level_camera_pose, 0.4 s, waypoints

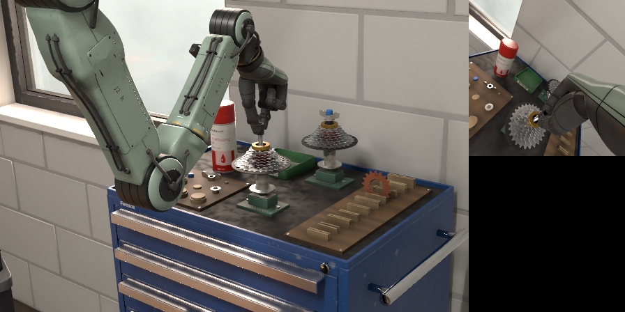R 35 469 1552, 0 100 0, 55 0 84, 3, tips 20 40 148, 21 71 150, 8 54 76, -14 52 67. Base. Camera 656, -2 33 94, 100 5 0
R509617638500600500555500584003t500500500i500500500m500500500r500500500 B500500500

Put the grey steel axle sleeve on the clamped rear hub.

R509620638500600501555500584000t501509498i501490497
